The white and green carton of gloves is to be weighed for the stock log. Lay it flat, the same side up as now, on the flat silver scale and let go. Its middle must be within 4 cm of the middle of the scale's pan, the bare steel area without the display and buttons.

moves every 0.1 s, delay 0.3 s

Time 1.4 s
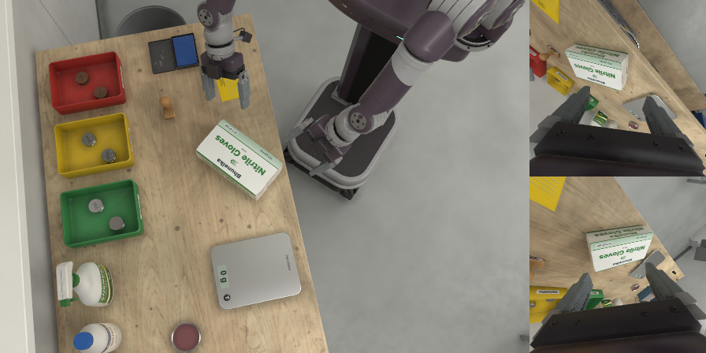C575 R472780371508581442587466464094e500672427 L517780335444582490561533428094e581674369

R492520490489500501500e492522500 L479519502497503510500e492533497
R496514493492500501500 L486514502497502508500
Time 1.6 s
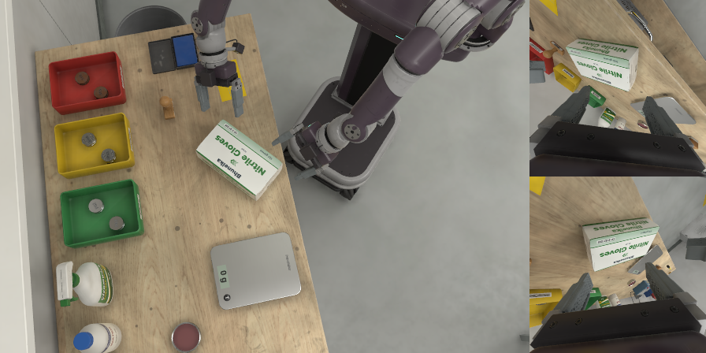C575 R468787367509575434587462470094e495683426 L509787335434575490554538425094e580687369

R498507496495500500500 L492507501
R500501499
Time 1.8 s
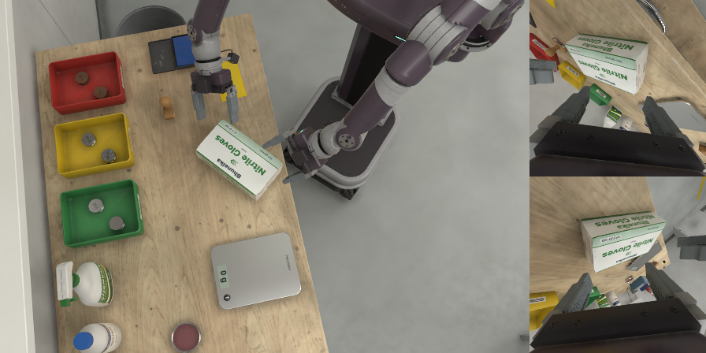C575 R465793364510569428587459474094e492692426 L503792335428569491548541422094e579698369

L501499501
hold
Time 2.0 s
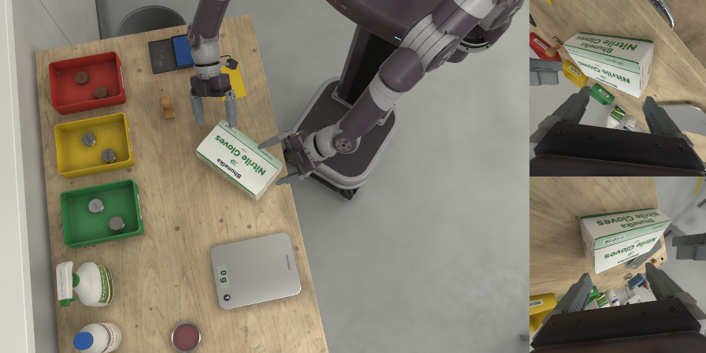C575 R464795363510565425588458476094e489697425 L500796335425565491545541421094e577703369

hold
hold
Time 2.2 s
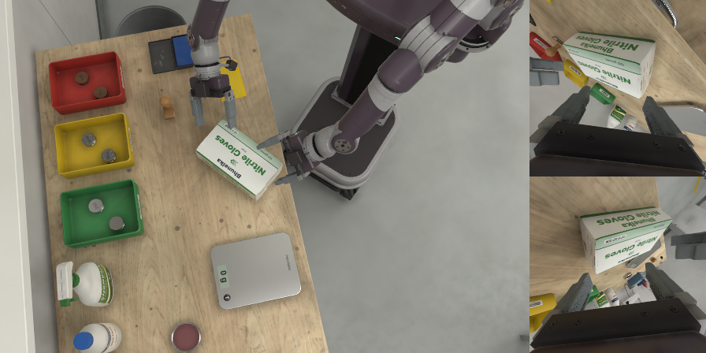C575 R464796363510564424587458476094e489699425 L500796335424565491545542421094e577704369

hold
R502498500 L502498500
